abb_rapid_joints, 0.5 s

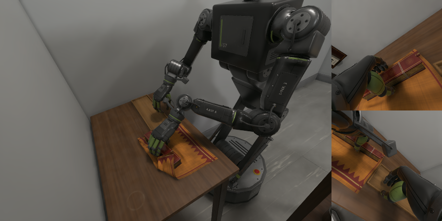R joints 18 25 -38 124 8 -92 41, 418 -115 64, 0 0 -100, 100 8 0, 20, tips 15 29 124, 21 65 125, 4 64 125, -13 65 121, -27 67 109. L joints 26 10 -46 94 -18 -76 59, 540 64 25, 25 5 -97, -95 -18 -26, 60, tips 15 -9 124, 21 -84 125, 4 -84 125, -13 -85 122, -27 -87 109. Torso joints 448. Base. Camera 652 504 549, -29 -75 -60, -88 45 -14
T_ROB_R: MoveAbsJ [18.1,25.0,-38.3,124.4,8.4,-92.4,41.0], vmax, fine, tool0;
T_ROB_R: g_MoveTo 20.4;
T_ROB_R: Set_thumb [14.8,29.1,124.5];
T_ROB_R: Set_index [21.2,64.6,125.4];
T_ROB_R: Set_middle [3.9,64.3,125.2];
T_ROB_R: Set_ring [-12.5,65.3,121.4];
T_ROB_R: Set_little [-27.4,67.2,109.1];
T_ROB_L: MoveAbsJ [26.0,10.3,-46.4,94.5,-17.7,-76.4,58.8], vmax, fine, tool0;
T_ROB_L: g_MoveTo 60.2;
T_ROB_L: Set_thumb [14.9,-9.1,124.3];
T_ROB_L: Set_index [20.6,-84.4,125.0];
T_ROB_L: Set_middle [3.6,-84.1,125.4];
T_ROB_L: Set_ring [-12.7,-84.8,121.6];
T_ROB_L: Set_little [-27.3,-86.7,109.4];
Set_torso [448.3];
Set_base [0.0,0.0,0.0];

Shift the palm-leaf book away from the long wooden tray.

T_ROB_R: MoveAbsJ [18.2,24.9,-38.3,124.3,8.4,-92.3,41.0], vmax, fine, tool0;
T_ROB_R: g_MoveTo 20.3;
T_ROB_R: Set_thumb [14.8,29.4,124.4];
T_ROB_R: Set_index [21.1,64.1,124.9];
T_ROB_R: Set_middle [3.9,63.7,125.9];
T_ROB_R: Set_ring [-12.5,65.0,121.2];
T_ROB_R: Set_little [-27.2,67.0,109.1];
T_ROB_L: MoveAbsJ [26.0,10.4,-46.4,94.1,-17.8,-76.1,58.9], vmax, fine, tool0;
T_ROB_L: g_MoveTo 49.9;
T_ROB_L: Set_thumb [15.0,-14.1,124.3];
T_ROB_L: Set_index [20.6,-78.4,125.0];
T_ROB_L: Set_middle [3.7,-79.1,125.4];
T_ROB_L: Set_ring [-12.7,-79.8,121.6];
T_ROB_L: Set_little [-27.2,-81.8,109.5];
